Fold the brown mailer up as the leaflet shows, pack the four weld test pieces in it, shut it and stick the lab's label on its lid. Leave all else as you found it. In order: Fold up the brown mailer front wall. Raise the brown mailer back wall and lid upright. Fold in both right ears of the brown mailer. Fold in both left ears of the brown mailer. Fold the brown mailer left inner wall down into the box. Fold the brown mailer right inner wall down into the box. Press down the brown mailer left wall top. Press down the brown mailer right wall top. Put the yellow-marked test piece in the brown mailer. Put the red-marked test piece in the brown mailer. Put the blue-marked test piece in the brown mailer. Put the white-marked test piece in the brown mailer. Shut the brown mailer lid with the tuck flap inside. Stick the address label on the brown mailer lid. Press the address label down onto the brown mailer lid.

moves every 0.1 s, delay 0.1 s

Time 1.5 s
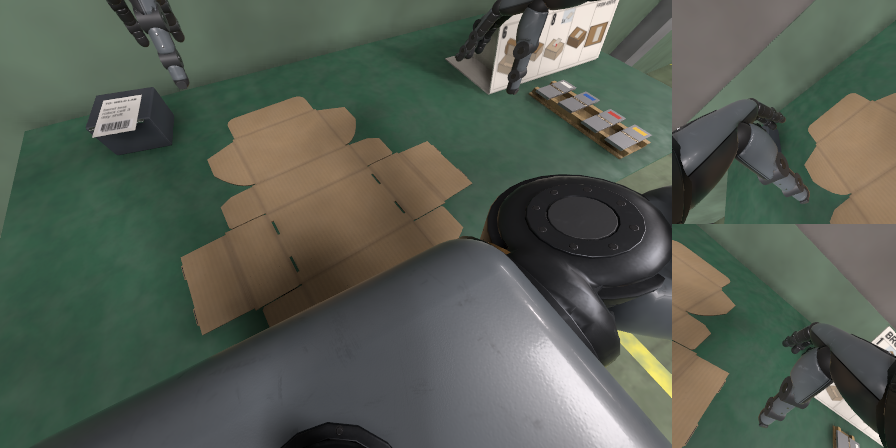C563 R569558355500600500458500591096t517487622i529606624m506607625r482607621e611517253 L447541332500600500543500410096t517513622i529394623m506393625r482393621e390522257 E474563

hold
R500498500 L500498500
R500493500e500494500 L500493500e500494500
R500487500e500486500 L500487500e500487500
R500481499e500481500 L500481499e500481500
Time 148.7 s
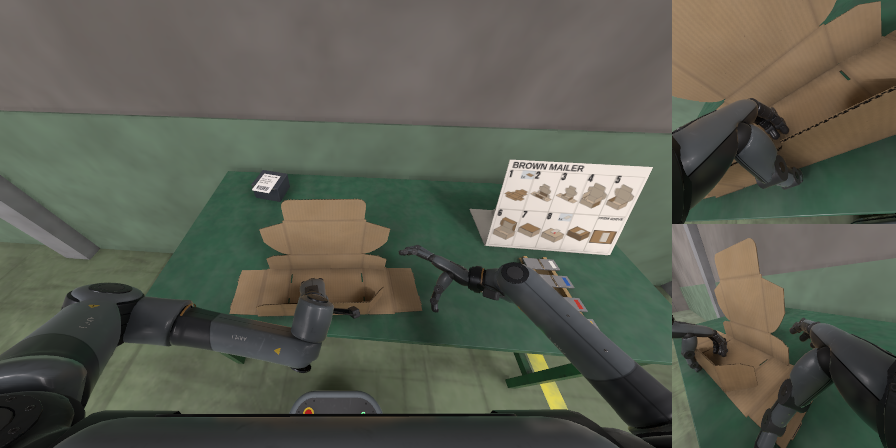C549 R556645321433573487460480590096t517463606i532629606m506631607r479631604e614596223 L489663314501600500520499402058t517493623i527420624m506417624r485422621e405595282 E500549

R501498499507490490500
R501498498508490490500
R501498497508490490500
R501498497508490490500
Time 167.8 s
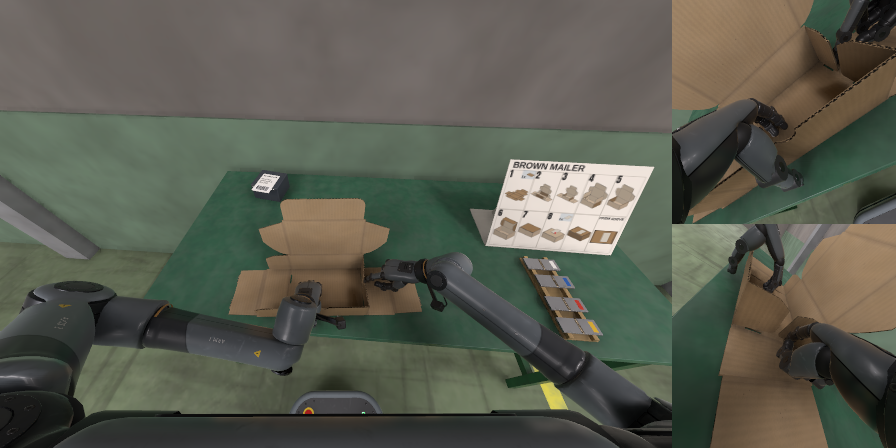C549 R542665327487599506410486541000t536577595i530611620m506540565r487538560e611601241 L485663310500600495500495400070t516497623i528410625m506410625r484410621e398589279 E500549

R512486492500505500500
R512483489500507500500
R512481489500507500500 Lt501500500
R506478489499509500500
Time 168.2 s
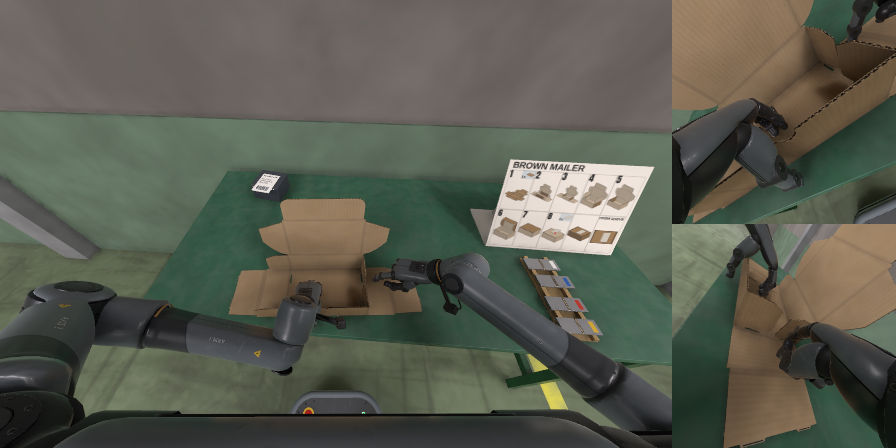C549 R547658323488599507414486549000t536577595i530611620m506540565r487538560e615596233 L485663310500600495500495400070t516497623i528410625m506410625r484410621e397589279 E500549

R501474488499511499500 Lm500507501
R498472487499511498500
R498471486499511498500
R497470487499511499500
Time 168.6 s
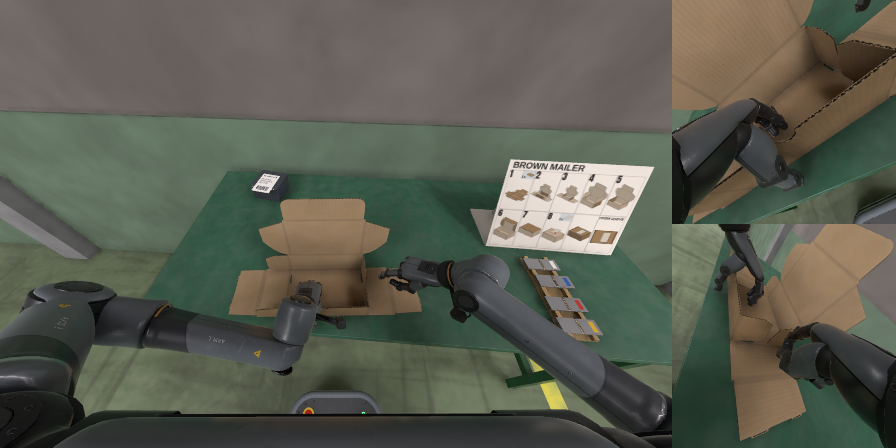C549 R548646317491599507423488563000t536577595i530611620m506540565r487538560e616593224 L485663310500600495500495400070t517497623i528410625m506410624r484410621e398589279 E500549

R497472488499511499500 Lm500507502
R498483493499507499500
Li500501500
hold
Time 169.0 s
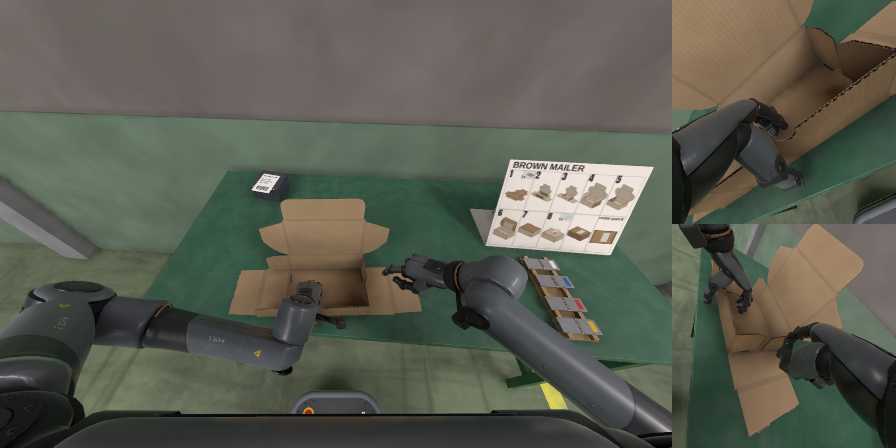C549 R547638314492599508430489570000t536577595i530611620m506540565r487538560e616593219 L485663310500600495500495400070t517497623i528410625m506410624r484410621e398589279 E500549

hold
hold
hold
Le499507492
Le498518479
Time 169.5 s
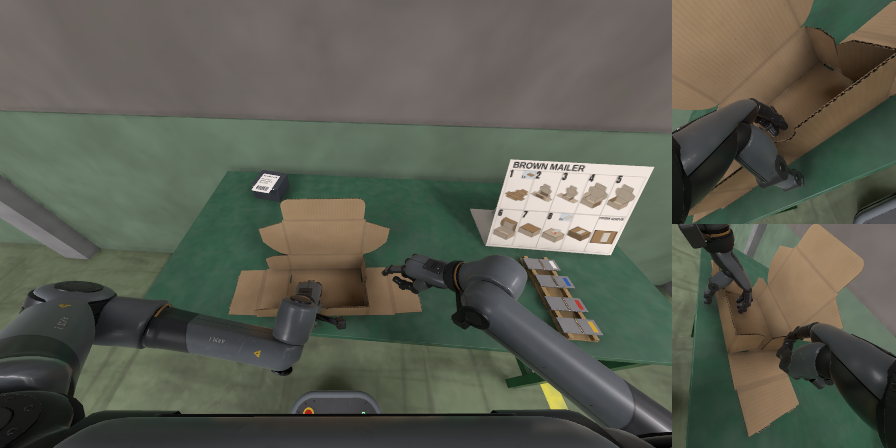C549 R547638314492599507430489570000t536577595i530611620m506540565r487538560e615593219 L485663310500600495500495400070t517497623i527411625m506410624r484410621e397590278 E500549

Re498503499 Le499527469
Le501529464
Lm500506502e504528463
Le507527462
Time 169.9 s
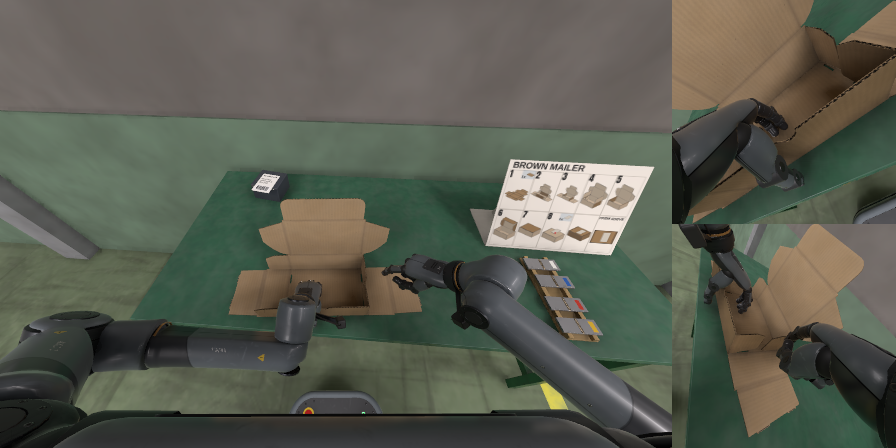C549 R547638314492599507430489570000t536577595i530611620m506540565r487538560e615594219 L485663310500600495500495400070t517497623i527411625m506410625r484410621e398601264 E500549

Le510527461
Le513526461
Le517524460
Le520522460
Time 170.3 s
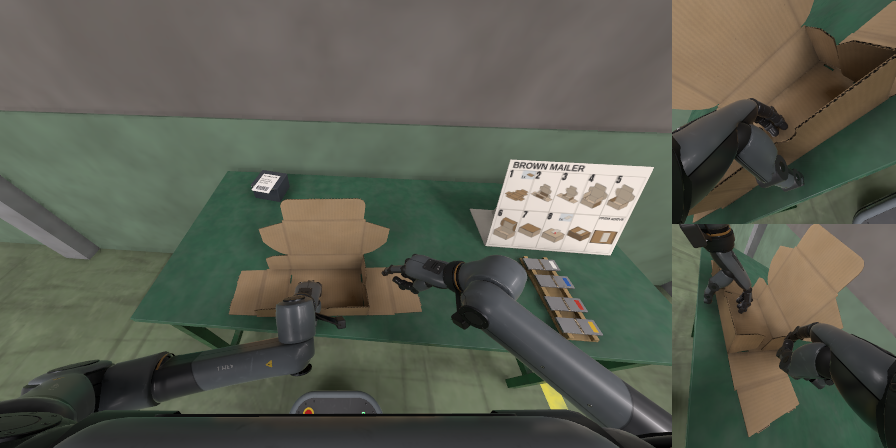C549 R547638314492599507430489570000t536577595i530611620m506540565r487538560e615594219 L485663310500600495500495400070t517497623i527411625m506410625r484410621e403612248 E500549

Le523520460
Le527519460
Lm500506501e531516460
Le534514461
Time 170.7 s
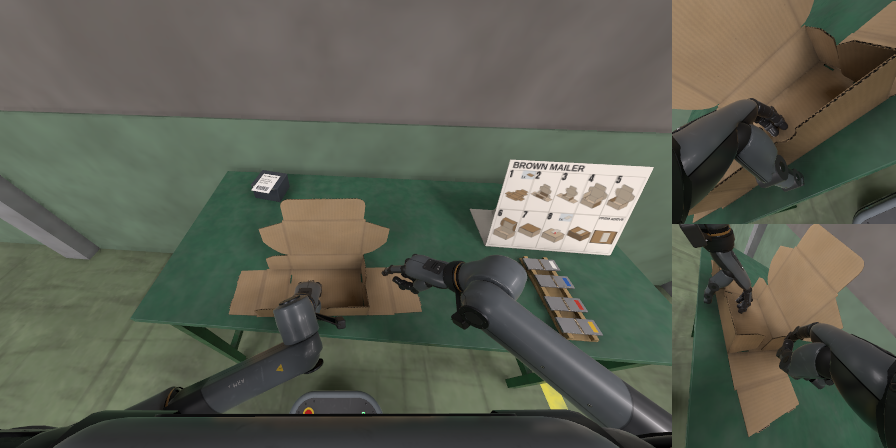C549 R547638314492599507430489570000t536577595i530611620m506540565r487538560e615594219 L485663309500600495500495400070t517497623i527411625m506410625r484410621e414620232 E500549

Le536511464
Le539508465
Le542504467
L497505495e535502476
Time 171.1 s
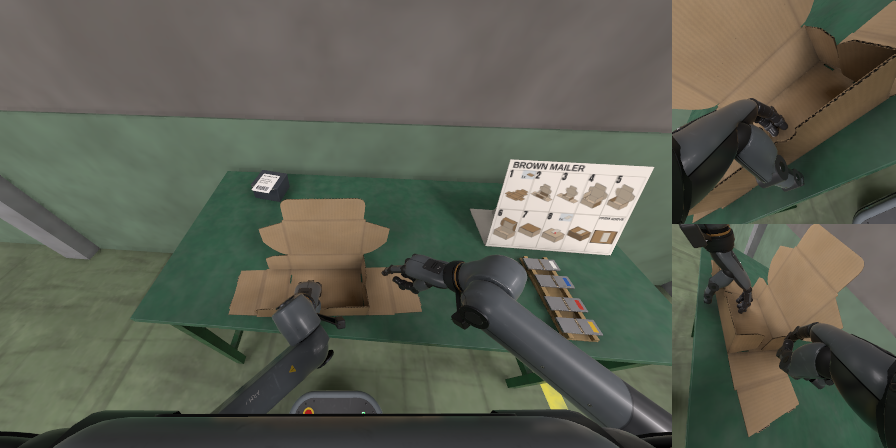C549 R547638314492599507430489570000t536577595i530611620m506540565r487538560e615594219 L485663309500600495500495400070t517497623i527411625m506410624r484410621e430623217 E500549

L497492495i500499500
L498479497
L499469501m500499500e502502510
L499469501500501500500m500495499
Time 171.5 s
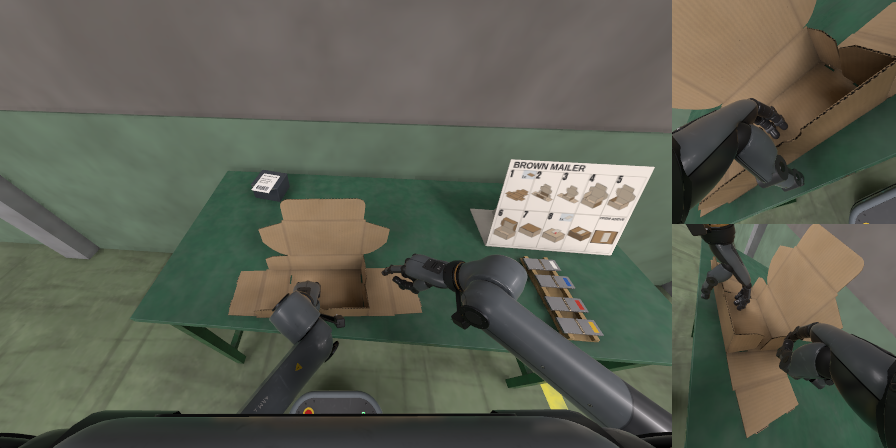C549 R547638314493599507430490570000t536577595i530611620m506540565r487538560e615593218 L485657308500600491500491400067t517497623i528410625m506416626r484410621e435624216 E500549

L496473502501503500500
L494475503502505500500
L492476503503506500500
L489482504503508500500m500499500
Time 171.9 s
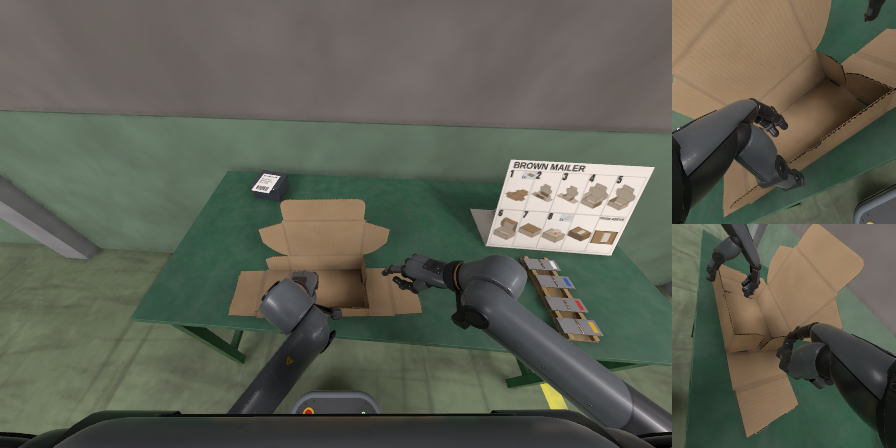C549 R547638314492599507430489570000t536577595i530611620m506540565r487538560e615594218 L483645309500600494495494400070t517497623i528410625m506411625r484410621e433624218 E500549

L483492505502512499500
L480498506502515499500
L479500506502516499500
L479500506502516499500
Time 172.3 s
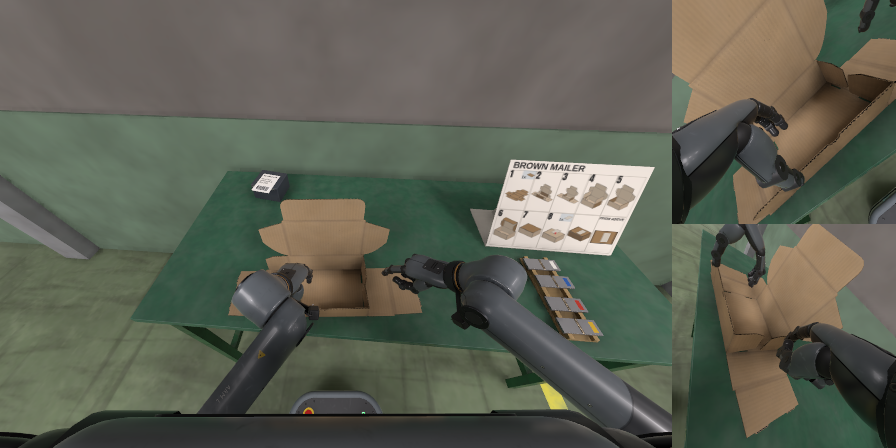C549 R547638314492599507430489570000t536577595i530611620m506540565r487538560e615594218 L475641311500600497476497403070t517497623i528410625m506410625r484410621e423622218 E500549

L479500506502515499500
L479500506502515500500
L479500506502516500500
L478500506502516499500
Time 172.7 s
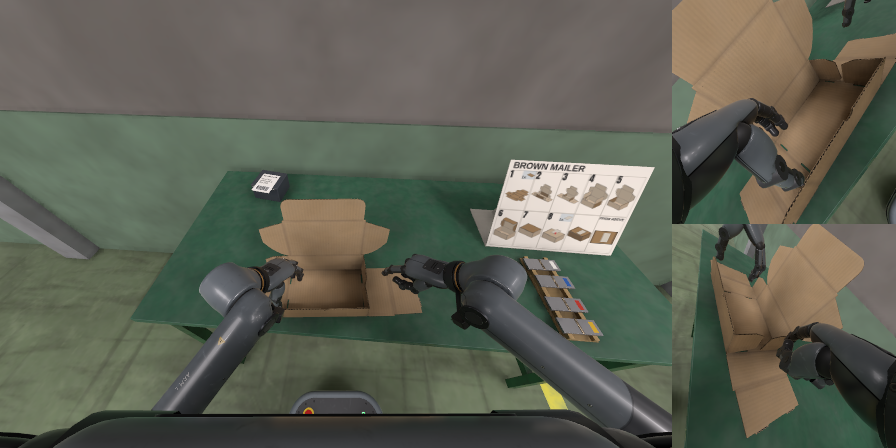C549 R547638314492599507430489570000t536577595i530611620m506540565r487538560e615594218 L466641314500600500454500411070t517497623i528410625m506410625r484410621e411617218 E500549

L478500507501516499500
L478501504501515499500
L478502500501514498500
L477503495501514498500
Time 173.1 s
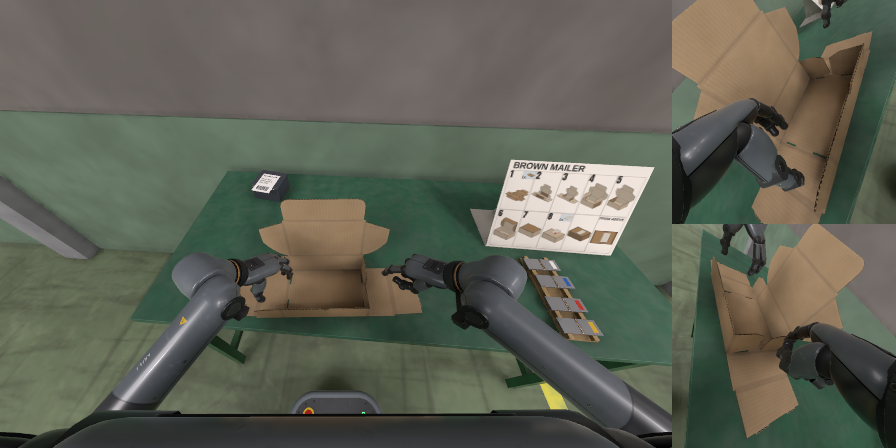C549 R547638314492599507430490570000t536577595i530611620m506540565r487538560e615594218 L457641316502600502434503425070t517497623i528410625m506410625r484410621e401610219 E500549

L477502494501514499500
L478501494501514499500
L478501495501513498500
L477502495500513498500
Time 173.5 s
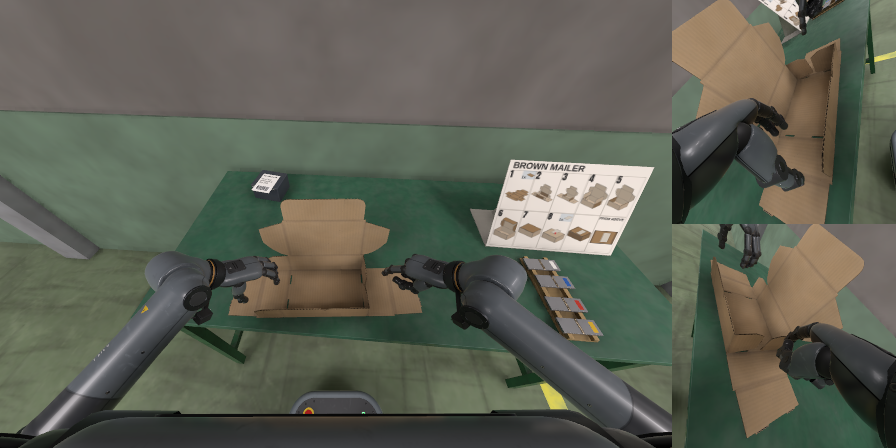C549 R547638314492599507430489570000t536577595i530611620m506540565r487538560e615594218 L447642314505600504420506441070t517497623i528410625m506410625r484410621e393602217 E500549

L476502496500514498500
L477503495501514499500
L478504495501514499500
L483503495500510499500
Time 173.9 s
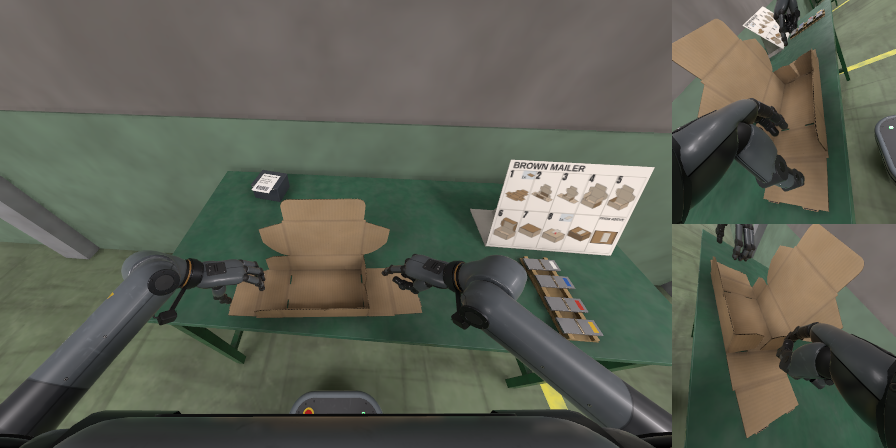C549 R547638314492599507430490570000t536577595i530611620m506540565r487538560e615594218 L437643312508600504409509459070t517497623i528410625m506410625r484410621e388597217 E500549

L492501498500505499500
hold
hold
hold
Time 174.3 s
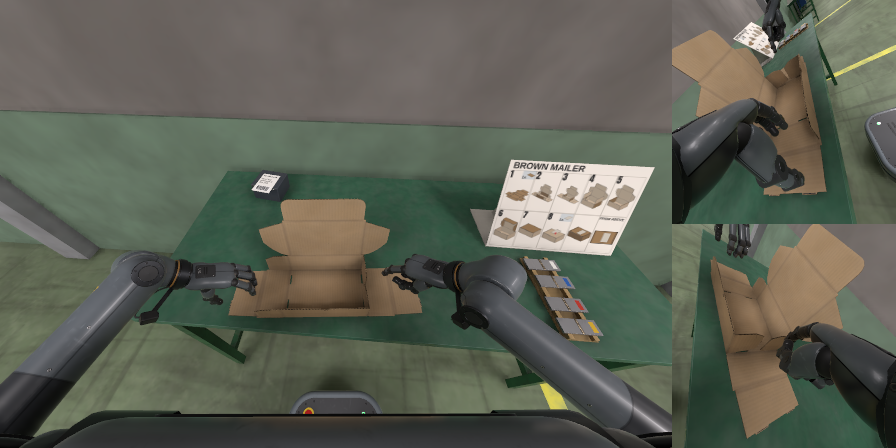C549 R547638314493599507430490570000t536577595i530611620m506540565r487538560e615594218 L434644311509600503407510465070t517497623i528410625m506410625r484410621e388597217 E500549

Lt504497501i500497500
Lt529482500i502485497m500490500r500496500
Lt552457488i503472491m500468497r498481497
Lt552434470i504459479m500455490r497467492
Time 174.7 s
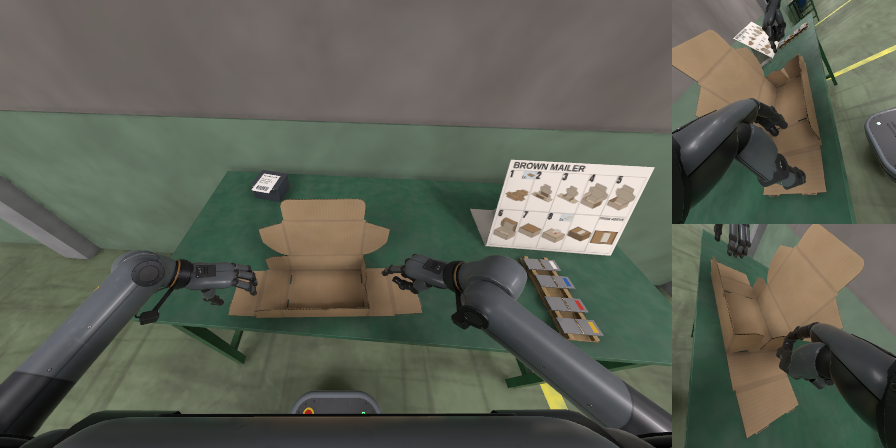C549 R547638314493599507430490570000t536577595i530611620m506540565r487538560e615594218 L434644311509600503407510465069t533489625i528401624m506405625r483408621e388597217 E500549

Lt522423455i504463477m500454482r495454479
Lt492438460i502479484m500467480r496465479
Lt482464477i501492492m500485488
Lt491489494i500500499m500497497
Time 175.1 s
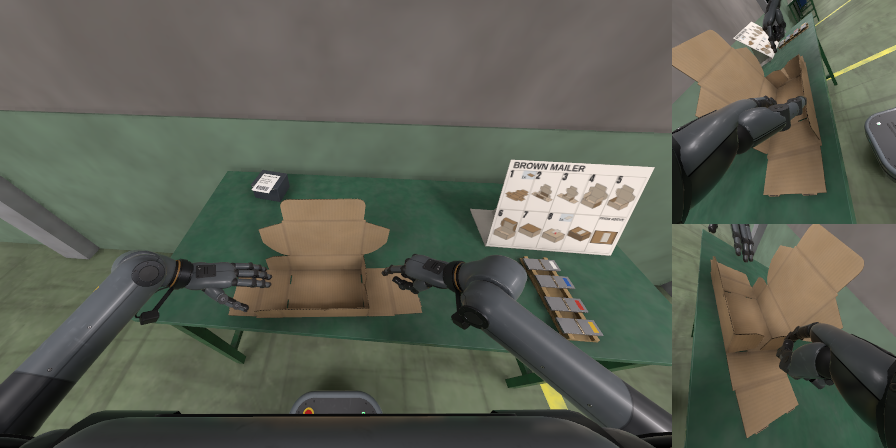C549 R547638314492599507430490570000t536577595i530611620m506540565r487538560e615594218 L434644311509600503407510465033t569406579i533362601m506352607r479360602e388597217 E500549

Lt494502506i499506506m500520514r501508507
Lt491511513i498516513m500575517r505549522
Lt482516516i498521516m500604482r509594502
Lt476518512i497523514m500585446r508594456
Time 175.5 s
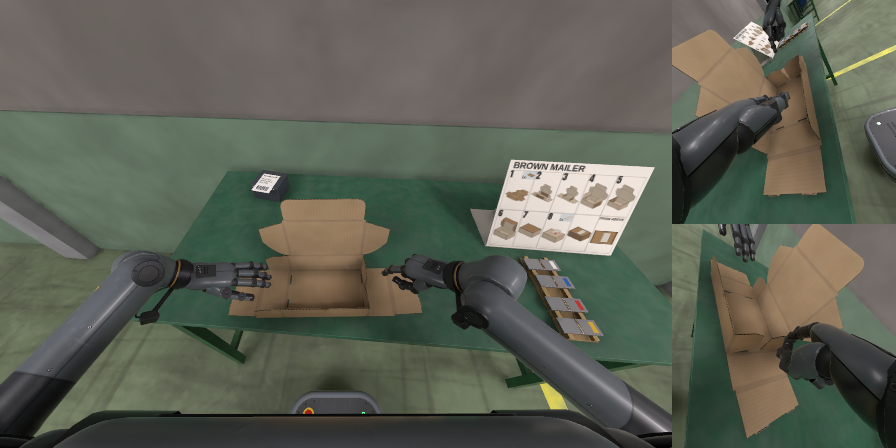C549 R547638314493599507430490570000t536577595i530611620m506540565r487538560e615594218 L434644311509600503407510465006t558407585i532371609m506397626r481385617e388597217 E500549

Lt482510506m500539443r504558443
Lt489506501i499508504
Lt497504501m500500491
Lt498503502m500500497r500499494
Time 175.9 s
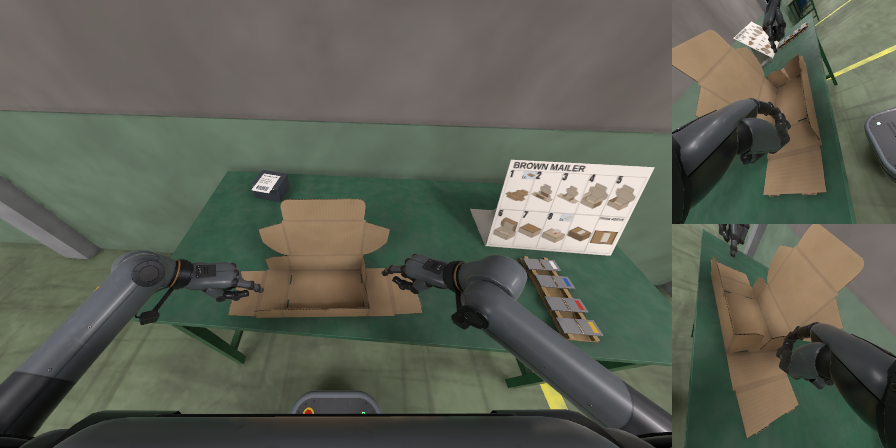C549 R547638314493599507430490570000t536577595i530611620m506540565r487538560e615594218 L434644311509600503407510465000t537420593i530390620m506460567r487464564e388597217 E500549

Rt499498502i500499500 Lt499502501
Rt498484516i500498501m500498511r500498505
Rt493458529i500497503m500511540r501499528
Rt489432528i499494504m500542557r499521554 Lr500500499
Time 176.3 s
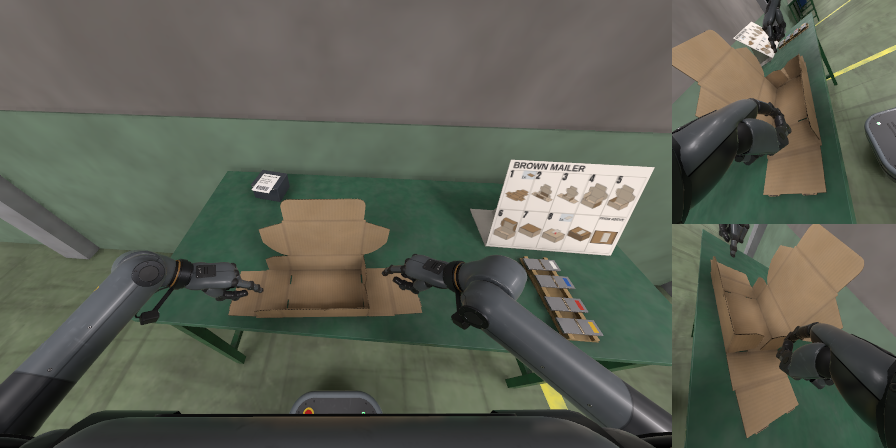C549 R547638314493599507430490570000t535570603i529609621m506539570r487537562e615594218 L434644311509600503407510465000t535423594i530390620m506460565r487463560e388597217 E500549

Rt486432516i499495503m500565547r496556556
Rt487447501i500498501m500557522r494569534
Rt491470495m500532503r496546510
Rm500512499r498519499
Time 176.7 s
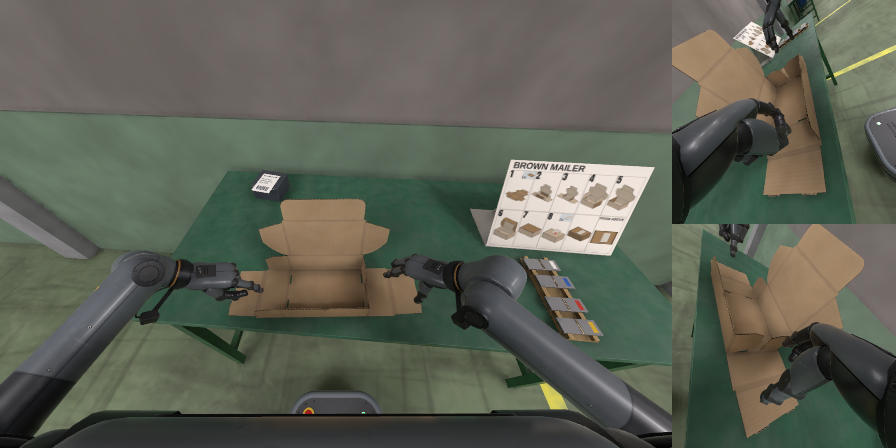C549 R547638314493599507430490570089t520497625i529605624m506600625r483592623e615594218 L434644311509600503407510465000t535423594i530390620m506460565r487463559e388597217 E500549

Rt498494498r499509498
R498500499500501500500t499509501i500495501m500494500r500498499
R494500499499503500500t500516502i499490502m500488500r501491499e490513497
R491500499499505500500t500517501i499489501e481523494
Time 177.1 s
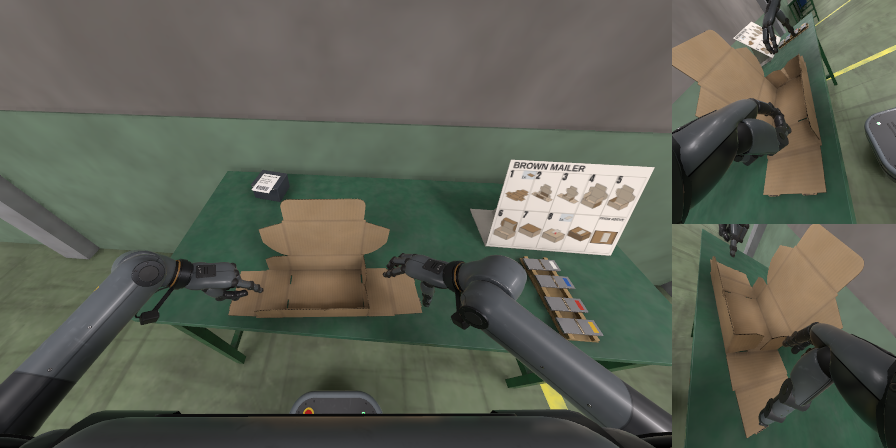C549 R546638313493599507430490571094t517493623i529603624m506603625r483601621e613596218 L434644311509600503407510465000t535423594i530390620m506460565r487463559e388596217 E500549

R489499500501506499500t500512500i499488500m500488500r501489500e458542486
R489500500501506499500t500511500i499490500m500488500r501488500e430556480
R487500498499507500500i499490500m500488500r501488500e408554480
R483500496498510499500t500508500i499489500m500488500r501490500e410538485
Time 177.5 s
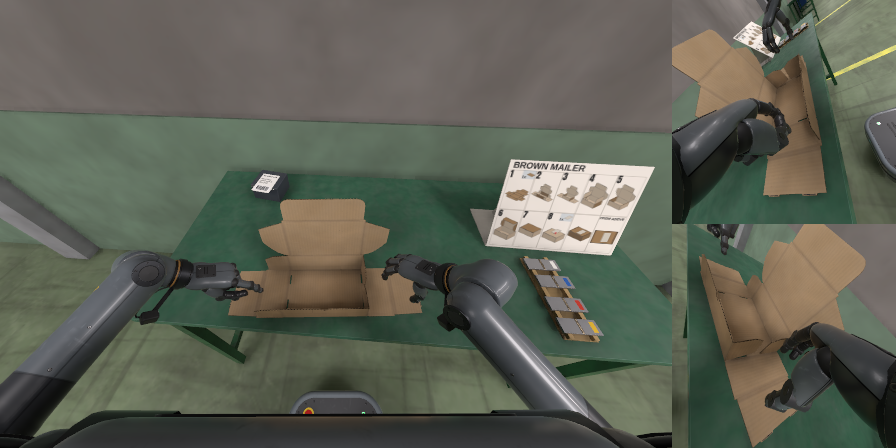C549 R542638313493599508437490577062t517510624i527589625m506587625r484586621e586616211 L434644311509600503407510465000t535423594i530390620m506460565r487463559e388596217 E500549

R479500496498512499500i499490500m500495500r500495500e438518491
R477500497499513499500i500496500m500496500r500497500
R476501498499514499500t500499500e483502497
R475501497499514499500t500505499i500497499m500496499e492502500
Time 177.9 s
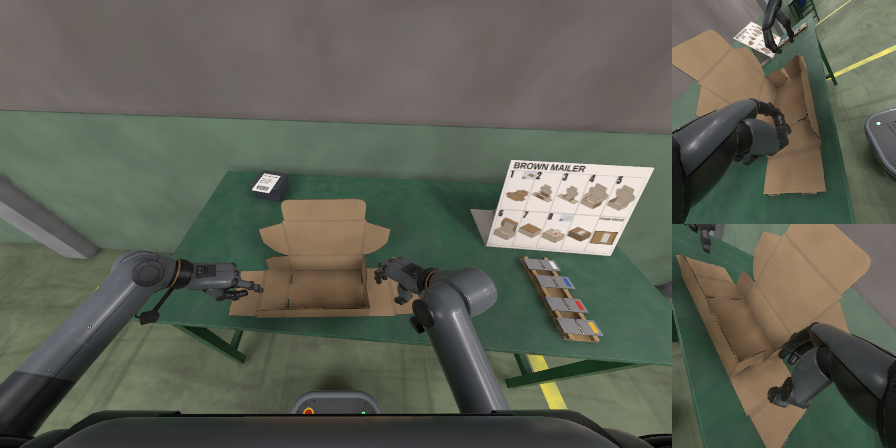C549 R533638312496600507452492587047t517515624i526579625m506579625r485579621e568621207 L434644311509600503407510465000t535423594i530390620m506460565r487463559e388597217 E500549

R473500496499514499500t500501500i500498500m500499500e496502502
R471501495500515500500t500504500i500496500m500498500e497502504
R469503493500515500500t500498500i500501500m500501500e493502502
R469504491500515500500i500501500e492503504
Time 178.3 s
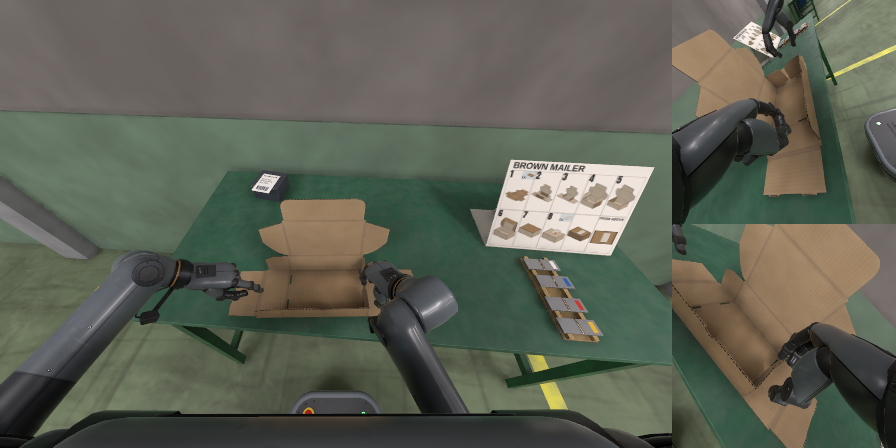C549 R521639310498600506473493596042t517518624i526576625m506577625r485578621e565622209 L434644311509600503407510465000t535423594i530390620m506460565r487463559e388597217 E500549

R469504491500515500500t500498500e495504510
R469505491500515500500e497505516
R471506492500514500500e498505519
R481511494500508500500e505503516
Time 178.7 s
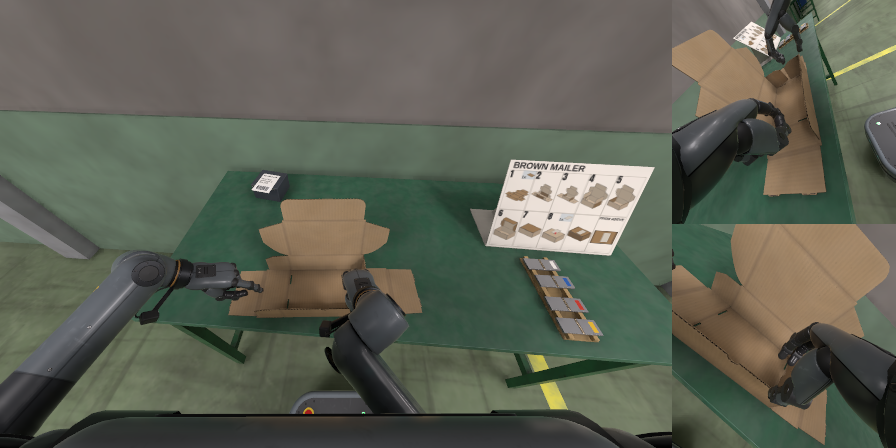C549 R507641306500600507495493600045t517516623i526578625m506578624r485578621e563624215 L434644311509600503407510465000t535423594i530390620m506460565r487463559e388596217 E500549

R491516497
R497519498
R497519498
R497520498
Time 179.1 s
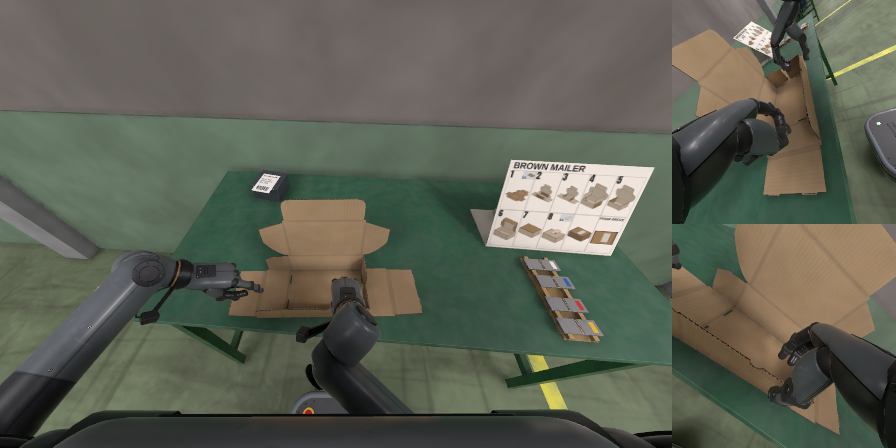C549 R503648304500600507500493600045t517516623i526578625m506578624r485578621e565624216 L434644311509600503407510465000t535423594i530390620m506460565r487463559e388597217 E500549

R497518498
R498510499
R499503500
hold
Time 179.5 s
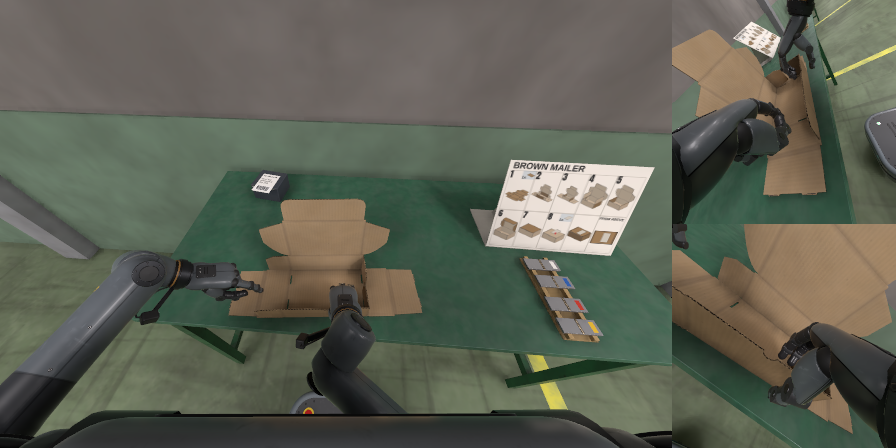C549 R502654304500600507499493600045t517516623i526578625m506578624r485578621e566624215 L434644311509600503407510465000t535423594i530390620m506460565r487463559e388597217 E500549

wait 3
R501500500
hold
hold
Rt500501500i500499500
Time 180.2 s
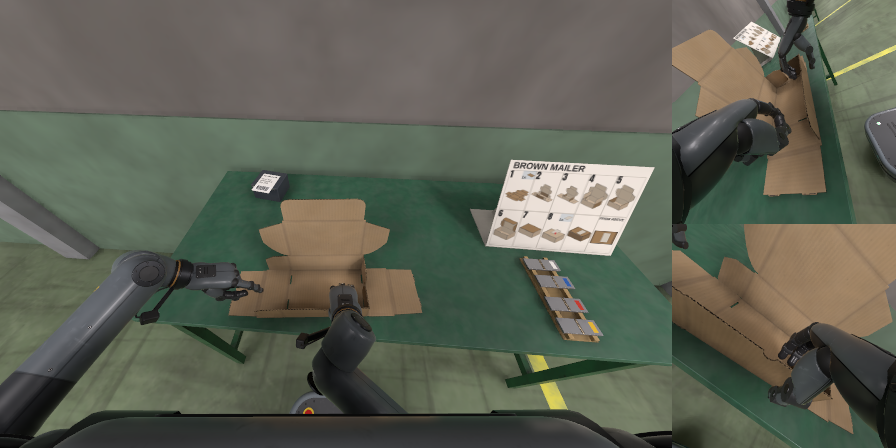C549 R502654304500600507499493600045t517516623i526578625m506578624r485578621e566624215 L434644311509600503407510465000t535423594i530390620m506460565r487463559e388597217 E500549

Rt500505500i500495500m500495500r500495500
hold
Rt500505500i499495500r500495500
Rt500504500i499495500m500495500r500495500
Rt500504500i499495500m500495500r500495500
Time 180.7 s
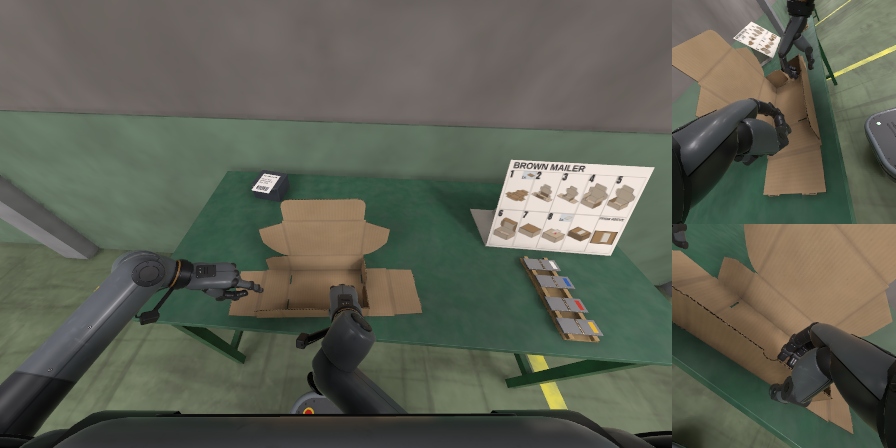C549 R502654304500600507499493600035t517521624i526572625m506573624r485573621e566624215 L434644311509600503407510465000t535423594i530390620m506460565r487463559e388597217 E500549

Ri499494500r500495500
Rt500504500i499494500m500495500r500495500
Rt500504500i499494500m500495500r500495500
Rt500504500i499494500r500495500
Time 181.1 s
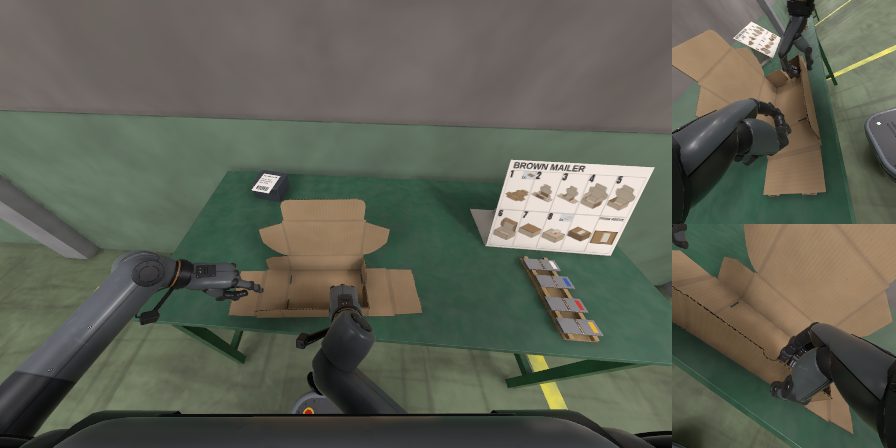C549 R502654304500600507499493600025t517525624i525565625m506567624r486567621e566624215 L434644311509600503407510465000t535423594i530390620m506460565r487463559e388597217 E500549

Rt500504500i499494500m500495500r500495500
Rt500504500i499494500m500495500r500495500
Rt500505500i499494500m500495500r500495500
Rt500505500i499494500m500495500r500495500
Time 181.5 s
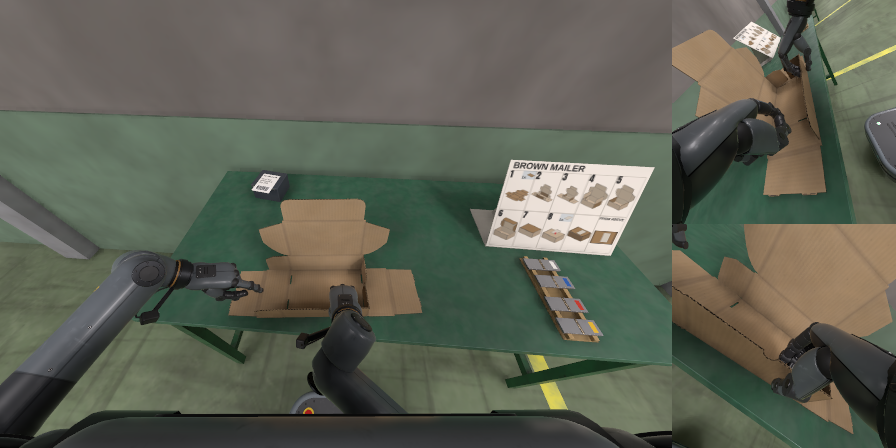C549 R502654304500600507499493600014t517529624i524558625m506561624r486561621e566624215 L434644311509600503407510465000t535423594i530390620m506460565r487463559e388597217 E500549

Rt500505500i499494499m500495500r500495500
Rt500505500m500495500r500495500
Rt500505500m500495500r500494500
Rt500503500i500499500m500495500
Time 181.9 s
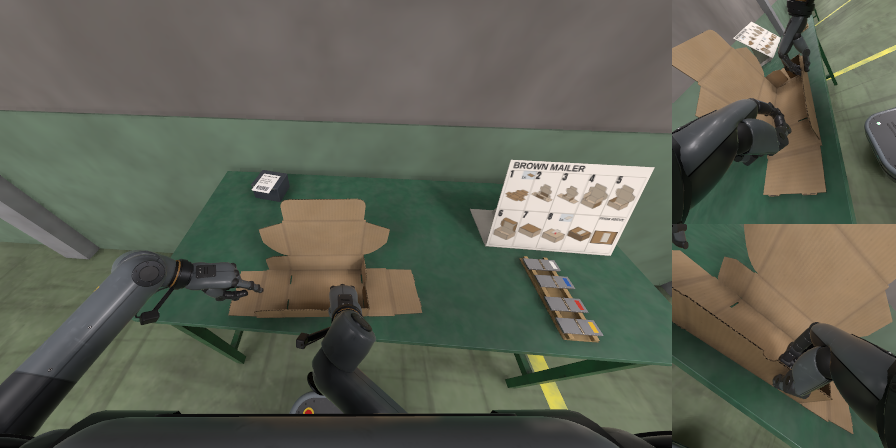C549 R502654304500600507499493600002t517535624i524552625m506555625r487555621e566624215 L434644311509600503407510465000t535423594i530390620m506460565r487463559e388597217 E500549

Rt501511496i499493497m500498498r501494500
Rt503522491i499487494m500496497r500495498
Rt504530486i499483492m500494496r500494497
Rr501494497
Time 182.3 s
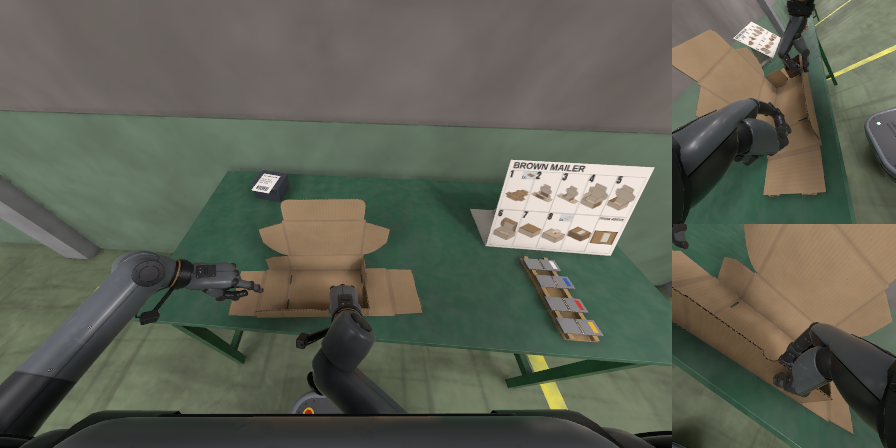C549 R502654304500600507499493600000t517537623i524551624m506552623r487551622e566624215 L434644311509600503407510465000t535423594i530390620m506460565r487463559e388597217 E500549

Ri499483492m500494497r500495498
Ri499482492
hold
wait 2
R501502500
